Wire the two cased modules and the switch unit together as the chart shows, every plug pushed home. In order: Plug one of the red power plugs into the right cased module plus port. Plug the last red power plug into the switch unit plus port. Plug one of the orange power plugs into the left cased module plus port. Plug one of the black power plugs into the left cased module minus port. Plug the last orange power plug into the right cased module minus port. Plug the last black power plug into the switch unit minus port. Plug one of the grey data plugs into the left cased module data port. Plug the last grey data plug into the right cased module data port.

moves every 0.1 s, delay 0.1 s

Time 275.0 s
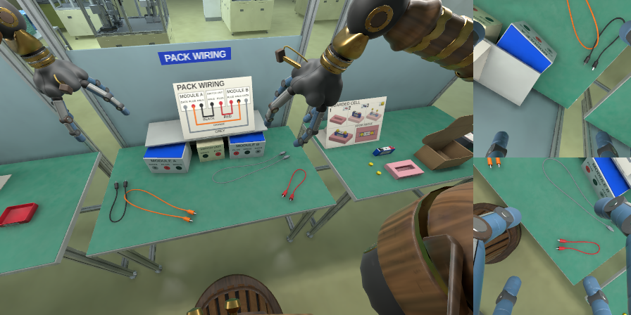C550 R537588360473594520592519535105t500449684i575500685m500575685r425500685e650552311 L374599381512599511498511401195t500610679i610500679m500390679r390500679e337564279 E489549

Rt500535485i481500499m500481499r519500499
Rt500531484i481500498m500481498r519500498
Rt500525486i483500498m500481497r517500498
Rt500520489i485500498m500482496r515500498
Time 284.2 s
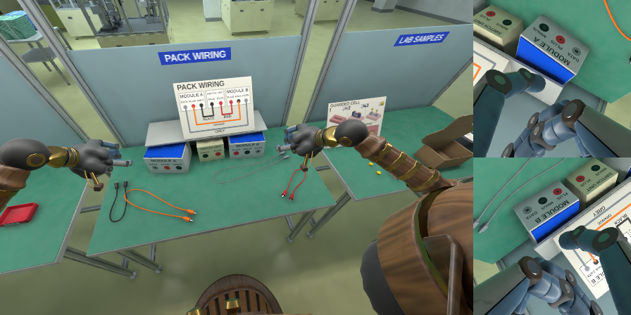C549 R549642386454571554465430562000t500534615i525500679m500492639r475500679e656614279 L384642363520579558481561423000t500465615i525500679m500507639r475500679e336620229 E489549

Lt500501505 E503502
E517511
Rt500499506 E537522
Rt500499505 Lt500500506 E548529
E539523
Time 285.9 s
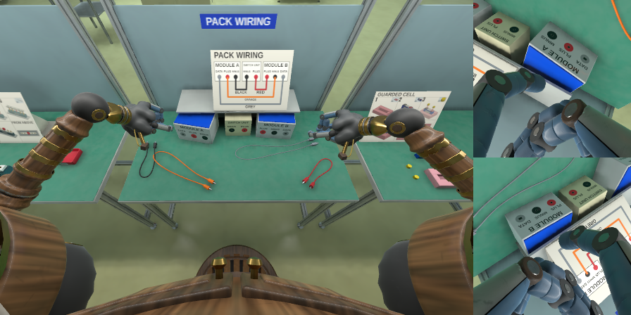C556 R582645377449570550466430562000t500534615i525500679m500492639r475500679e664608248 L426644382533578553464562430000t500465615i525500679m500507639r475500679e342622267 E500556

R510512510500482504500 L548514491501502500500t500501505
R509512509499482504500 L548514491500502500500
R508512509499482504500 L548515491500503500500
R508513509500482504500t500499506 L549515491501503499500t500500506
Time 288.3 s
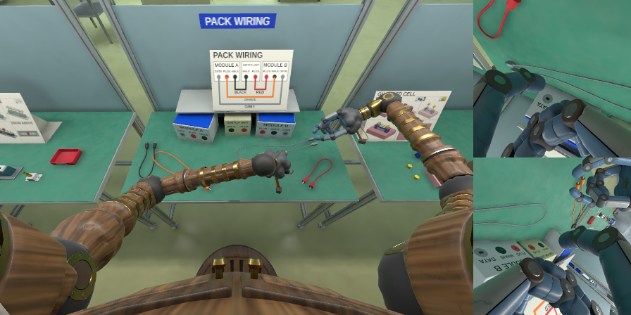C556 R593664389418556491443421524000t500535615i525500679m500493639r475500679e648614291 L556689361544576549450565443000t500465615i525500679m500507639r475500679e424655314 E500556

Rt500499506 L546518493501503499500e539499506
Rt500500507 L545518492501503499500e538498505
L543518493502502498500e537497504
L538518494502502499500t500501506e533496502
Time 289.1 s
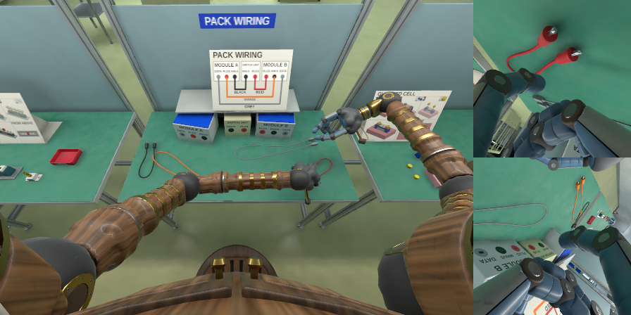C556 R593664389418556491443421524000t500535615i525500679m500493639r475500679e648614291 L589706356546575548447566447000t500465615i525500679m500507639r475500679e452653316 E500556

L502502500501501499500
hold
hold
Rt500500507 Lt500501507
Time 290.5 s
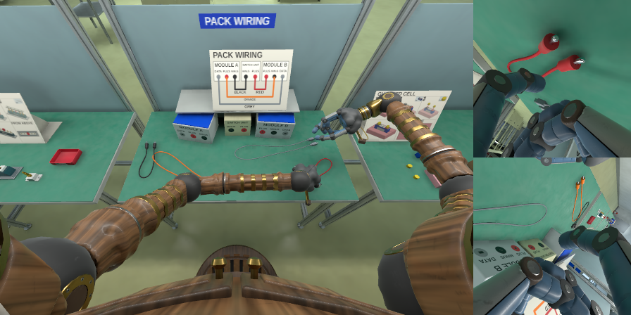C556 R593664389418556491444421525000t500535615i525500679m500492639r475500679e648614291 L588709355547574547447567448000t500465615i525500679m500507639r475500679e449656313 E500556

L492522493499501500500t500501505
Rt500499507 L495520496e499502497
Rt500499506 L498515498t500501506
L502508502t500500507
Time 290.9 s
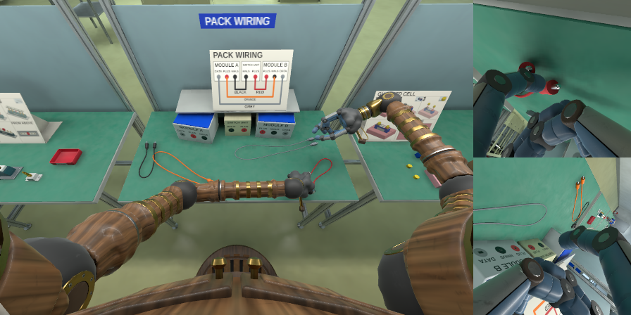C556 R593664389418556491443421524000t500535615i525500679m500493639r475500679e648614291 L585719352548575546446567448000t500465615i525500679m500507639r475500679e448658310 E500556

L505503503
L505499505
L505499505
Rt500499507 L506499505
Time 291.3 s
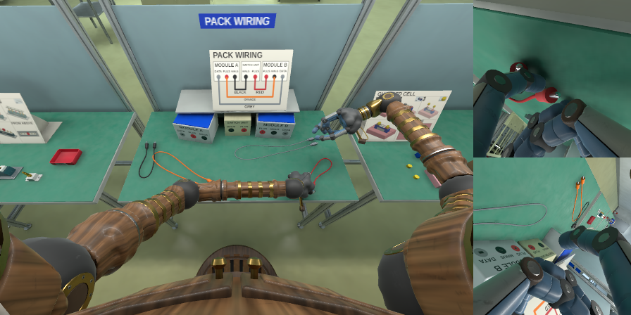C556 R593664389418556491443421524000t500535615i525500679m500493639r475500679e648614291 L587720354548575546446566448000t500465615i525500679m500507639r475500679e450657311 E500556

L506499504t500501506
L503499502t500501505
hold
Rt500500506 Lt500501506
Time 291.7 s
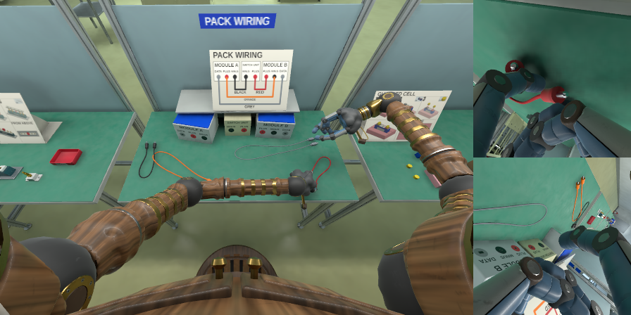C556 R593664389418556491443421525000t500535615i525500679m500492639r475500679e648614291 L590721356548575546446566448000t500465615i525500679m500507639r475500679e452656312 E500556

Rt500499505m500492488 Lt500500507
hold
Rt500499506
Rt500500507 Lt500501507
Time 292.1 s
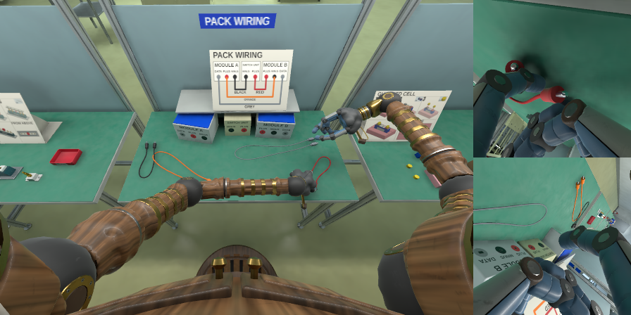C556 R593664389418556491443421524000t500534615i525500679m500492639r475500679e648614291 L590720356548575546446566448000t500465615i525500679m500508639r475500679e452656312 E500556

Rm500492488 Li492500500r508500500
Lt500501506
Lt500501505i492500499r508500499
Li490500497r508500499
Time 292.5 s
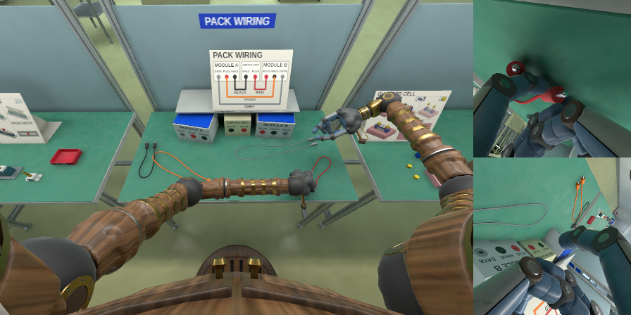C556 R593664389418556491443421524000t500535615i525500679m500492639r475500679e648614291 L590720356548575546446566448000t500465615i519500679m500507639r481500679e452656312 E500556

Rt500499506 Lt500501506i489500497r509500498
Rt500499505m500492488 Lt500500507r509501498
Li488501495r512501495
Rt500500506 Li487501494
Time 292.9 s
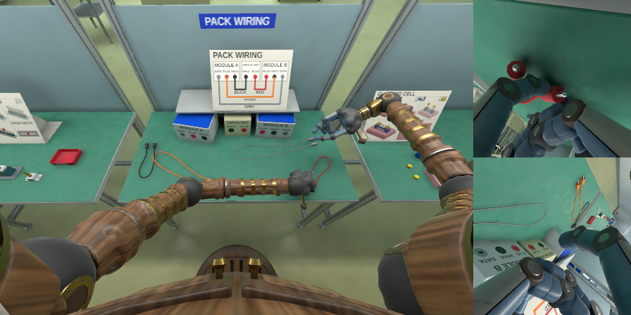C556 R593664389418556491443421524000t500534615i525500679m500492639r475500679e648614291 L590720356548575546446566448000t500465615i517499680m500508639r482499681e452656312 E500556

Rt500500507m500492488
hold
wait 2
L498489500502501501500
Rt500499506 L496478501504503502500
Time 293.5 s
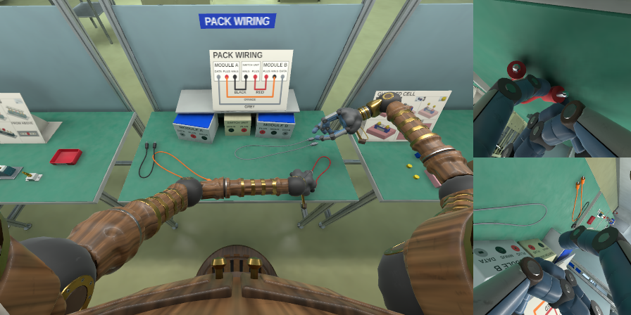C556 R593664389418556491443421524000t500535615i525500679m500492639r475500679e648614291 L590720356548575546446566448000t500465615i516499680m500507639r482499681e452656312 E500556

Rt500499505 L495474502508505503500e495491512
L493476503512507505500e494490513
Rt500500506 L492480503514509505500e493490512
Rt500500507 L490482504515509505500e491490512
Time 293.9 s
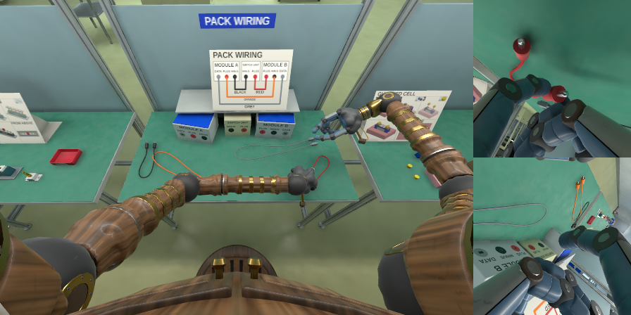C556 R593663389418556491443421524000t500534615i525500679m500492639r475500679e648614291 L587709358548570552438569464000t500465615i516500680m500507639r482501681e448652317 E500556

L489484505515509506500
L488485506514509506500
L487487506514509506500
L486488507515508505500
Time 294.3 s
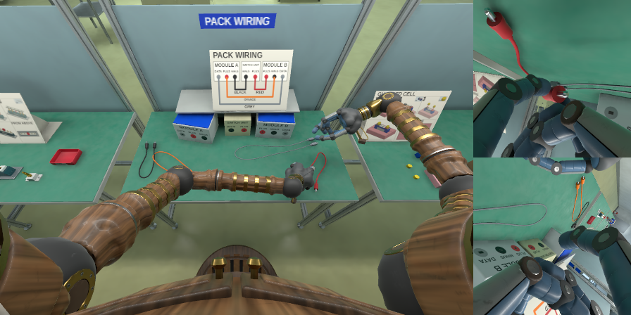C556 R593664389418556491443421524000t500535615i525500679m500492639r475500679e648614291 L583703360550563559429569486000t500465615i516500680m500507639r482501681e444649321 E500556

Rt500499506 L486489508515508505500
Rt500499505 L485490509514509506500
L485490509514509506500e485485514
Rt500500506 L484492509514508505500e485485513
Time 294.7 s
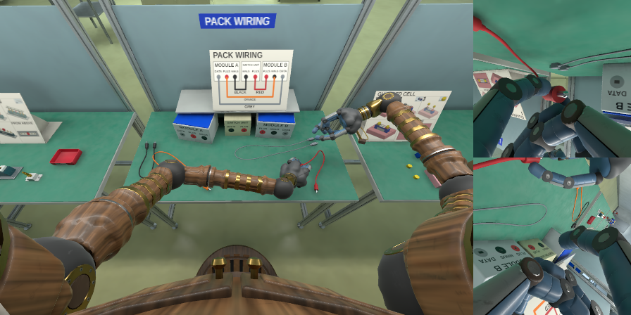C556 R593664389418556491444421524000t500534615i525500679m500492639r475500679e648614291 L577698364554553565423563511000t500465615i516500680m500507639r482501681e436645325 E500556

Rt500500507 L484493509514509505500
L483493510514509506500
L482494510514509506500
R498500498 L483495509515509505500
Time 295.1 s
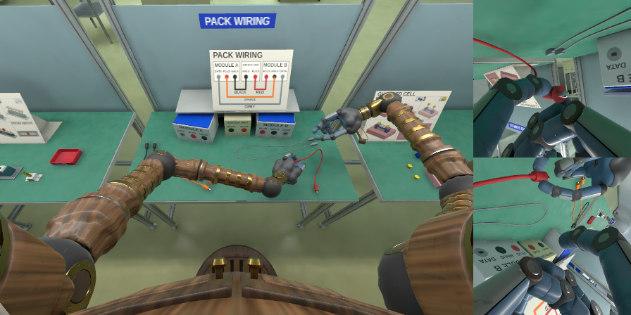C556 R593664389418556491444421525000t500535615i525500679m500492639r475500679e648614291 L571695369558544568421551534000t500465615i516500680m500507639r482501681e428639330 E500556

R491507495502500500500 L483495510515509505500
R484516492504501499500t500499506 L482495510514508506500e485484509
R476524490505502499500t500499505 L482496510514508505500e486484509
R471529490506502499500e495522484 L483497511514509505500
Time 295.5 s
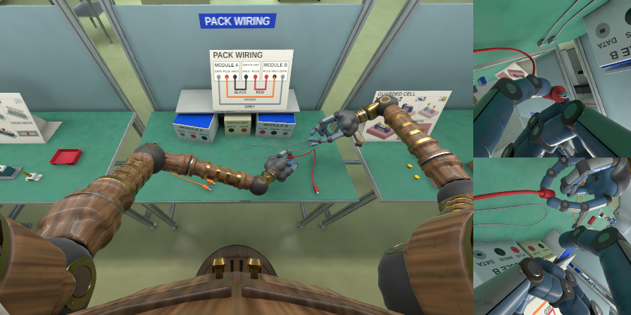C556 R590668387418557493443421523000t500535615i525500679m500492639r475500679e648617288 L564693374564534569424534555000t500465615i516500680m500507639r482501681e421633333 E500556

R469529491506502499500t500500506e493523485 L483499511514509506500
R470527493506503499500t500500507e491523487 L482499510515509506500
R472523494505502499500e491520490 L482500510515509505500
R475518496505502499500e491516494 L482501511514509505500
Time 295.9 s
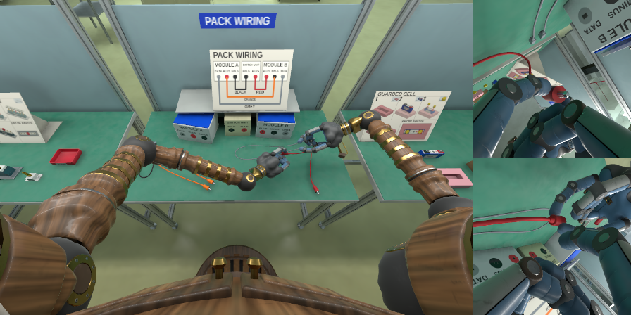C556 R577681384419558501443420518000t500535615i525500679m500492639r475500679e646627280 L557692379571525566430513570000t500465615i516500680m500507639r482501681e414626336 E500556

R480515498e492512497 L482504511512508504500
R485511499502501500500e493509501 L484507508509506503500
R490505499t500499506 L490505505505503502500
hold
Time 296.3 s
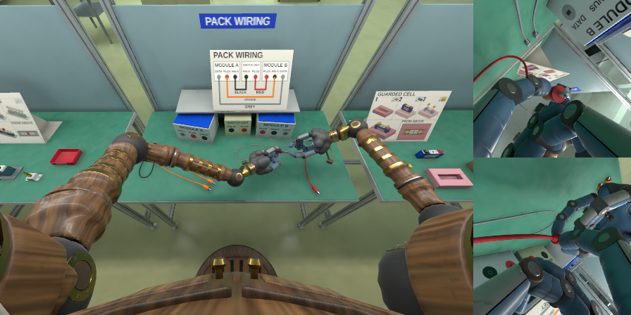C556 R568688384419558505443419514000t500535615i525500679m500492639r475500679e643634278 L549694384577518561439494579000t500465615i516500680m500507639r482501681e408623336 E500556

R500499498
hold
Rt500500507
hold
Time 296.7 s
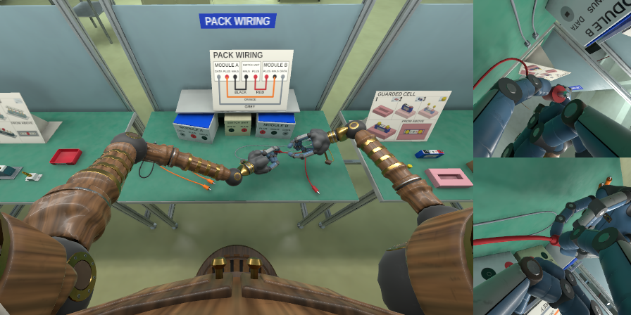C556 R567688384419558505443419514000t500534615i525500679m500492639r475500679e642634277 L549694384577518561439494579000t500465615i516500680m500507639r482501681e408623337 E500556

R498498500
R497498500
R498499499
Rt500499506
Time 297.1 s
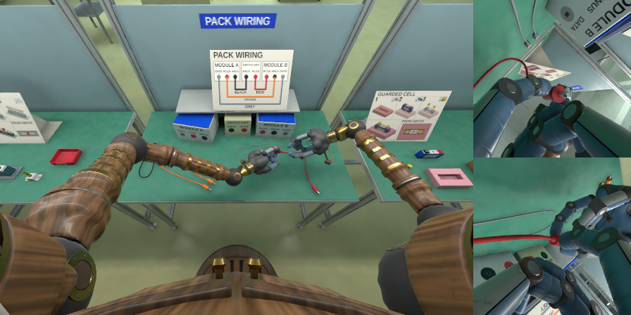C556 R567688384419558505443419514000t500535615i525500679m500492639r475500679e642634278 L549694384577518561439494579000t500465615i516500680m500507639r482501681e408623336 E500556

Rt500499505
hold
R495502500501499500500t500500506
R487506502501498501500t500500507
R483509503501497501500
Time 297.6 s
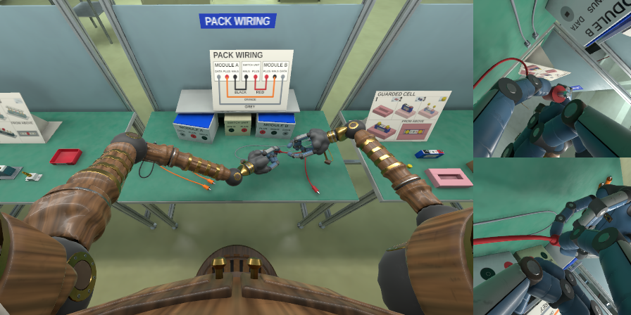C556 R566689384419558505443419514000t500535615i525500679m500492639r475500679e642634278 L549694384577518561439494579000t500465615i516500680m500507639r482501681e408623337 E500556

R483510502501498501500
R485509501500499501500e493503510
R489506500e495501508
R493503499t500499506
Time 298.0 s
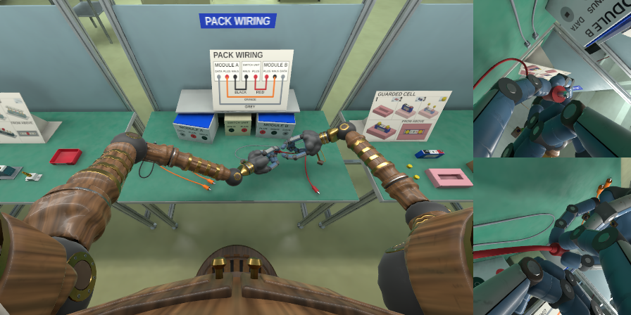C556 R560693385417556503444418511000t500535615i525500679m500492639r475500679e638637282 L549694384577518561439494579000t500465615i516500680m500507639r482501681e408623336 E500556

hold
hold
R499499499
Rt500500507
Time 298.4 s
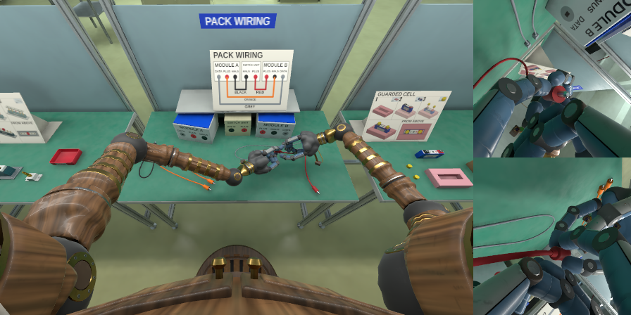C556 R558694385418557503444418511000t500534615i525500679m500492639r475500679e638637282 L549694384577518561439494579000t500465615i516500680m500507639r482501681e408623336 E500556

Ri492500500r508500500
hold
Ri492500499r509500499
Ri489500496r511500496
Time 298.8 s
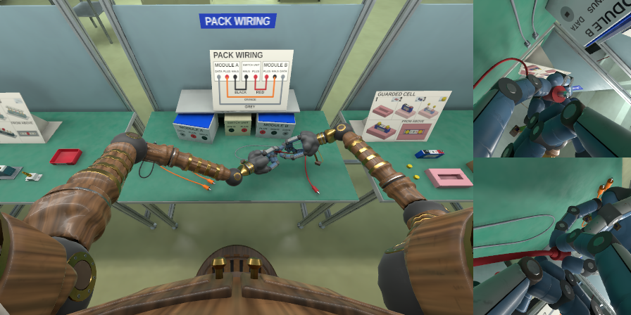C556 R558694385418557503444418511000t500535615i519500680m500492639r481500680e638637282 L549694384577518561439494579000t500465615i516500680m500507639r482501681e408623336 E500556

Rt500499506i488500495r512500495
Rt500499505i488500495r512500495
Ri489500495r512500495
Rt500500506i488500495r512500494
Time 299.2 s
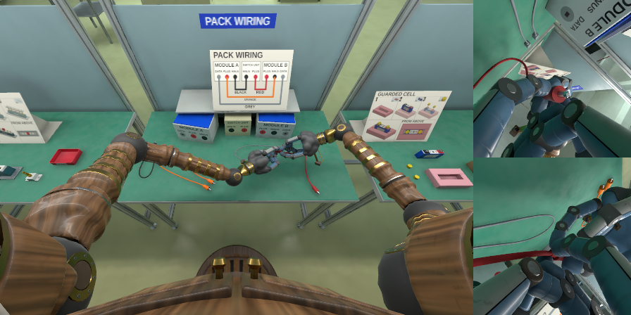C556 R558694385418557503444418511000t500534615i512500678m500492639r488500678e638637282 L549694384577518561439494579000t500465615i516500680m500507639r482501681e408623336 E500556

Rt500500507i487500494r513500494
hold
Rr513500493
hold
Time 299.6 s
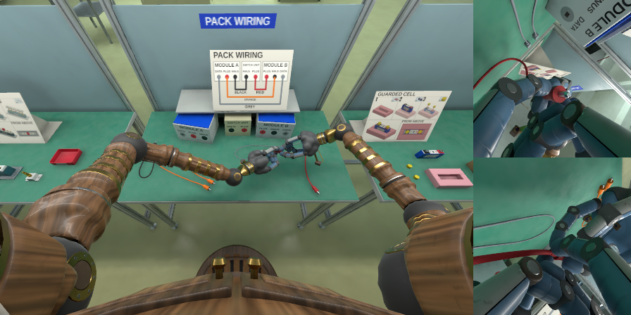C556 R558694385418557503444418511000t500535615i512500679m500492639r489500679e638637282 L549694384577518561439494579000t500465615i516501680m500507639r482501681e408623336 E500556

hold
Lt500501506i508500500r495500500
Lt500501507r493500501
Lr492500501
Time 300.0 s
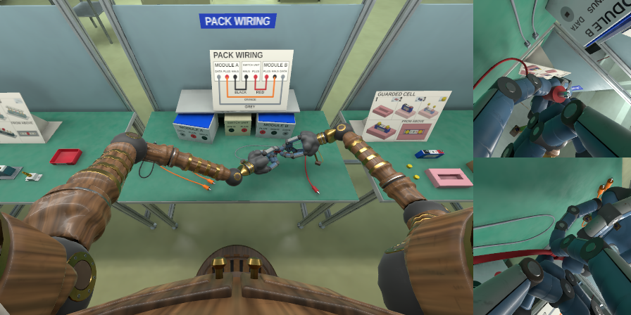C556 R558694385418557503444418511000t500535615i512500679m500492639r489500679e638637282 L549694384577518561439494579000t500465615i520501680m500507639r479501681e408623336 E500556

Li507500501r495500501
Li502499500r499500499
Li501499499r501499498
Lt500501506r501499498
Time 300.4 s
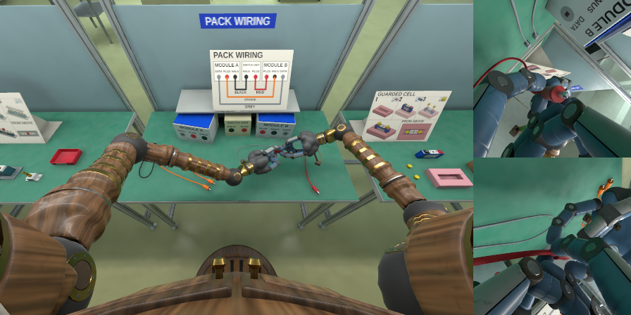C556 R558694385418557503444418511000t500535615i512500679m500492639r489500679e638637282 L549694384577518561439494579000t500465615i525500680m500507639r476501681e408623336 E500556

Lt500501505
Lr499500499
Lt500501506m500508488
Lt500500507
hold
L497498498m500508488
L488496492
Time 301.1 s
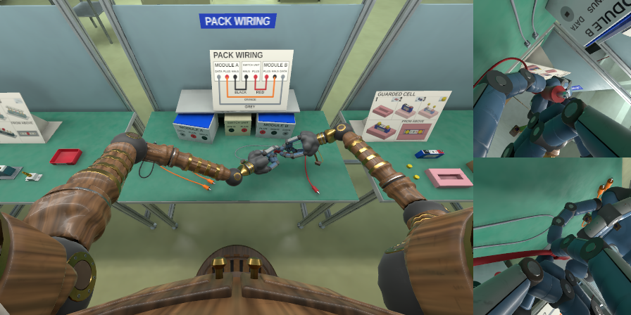C556 R558694385418557503444418511000t500535615i512500679m500492639r489500679e638637282 L549694384577518561439494579000t500465615i525500679m500508639r475500679e408623336 E500556

L478494486499499499500
L468492483496497497500t500501506m500508488
R498498499 L463491482492494495500t500501505
R497494501500505499500 L465491485489492493500e469500485
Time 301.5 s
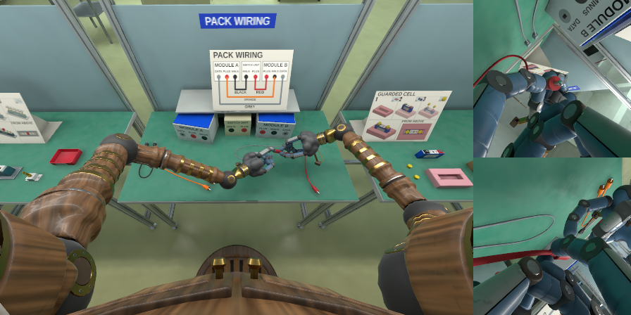C556 R558694385417556503444418511000t500535615i512500679m500492639r489500679e637637282 L540692379576518562437497578000t500465615i525500679m500507639r475500679e399623333 E500556

R496491503500510498500 L470493488487491492500t500501506
R493492503500514498500 L472493490487491492500t500500507
R490495503499516498500 L471493491487491493500
R487496503499517498500e504503485 L469493492487490492500m500508488
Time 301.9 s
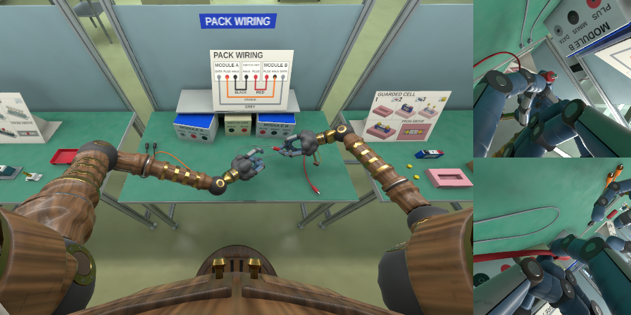C556 R556692388421559516445419521000t500535615i512500679m500492639r489500679e639639275 L524689374569524569428521566000t500465615i525500679m500508639r475500679e382623324 E500556

R487496504499518498500 L469493493487490492500
R487497504499518497500 L470493493487491492500e476496484
R487498503499518497500 L470492494487491493500t500501506m500508488e477493485
R487499503500518498500 L470493495487490493500e477494484
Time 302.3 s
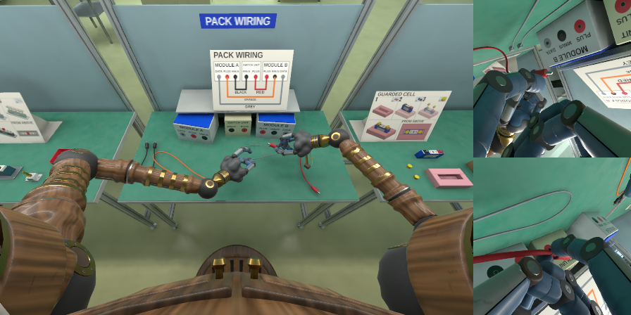C556 R552691390428562532449422536000t500535615i512500679m500492639r489500679e641639271 L513686371563530572423540550000t500465615i525500679m500507639r475500679e374622318 E500556

R488499504500518498500 L469493495487490492500e477493483
R487498505499518498500 L469492496487491492500
R487499505499518498500 L469492496487491493500t500500507
R487500506499518497500 L469493497487490493500
